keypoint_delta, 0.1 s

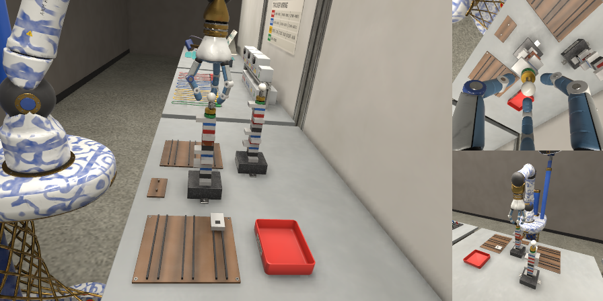R -20 213 774, 0 100 -1, 94 0 34, 48, tips 0 -32 146, 28 16 147, -28 16 147. Base. Camera 513, 4 43 90, 99 -10 0

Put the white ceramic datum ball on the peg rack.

R501500500503500502495500499t500502500i497498500m503499500 B500500500
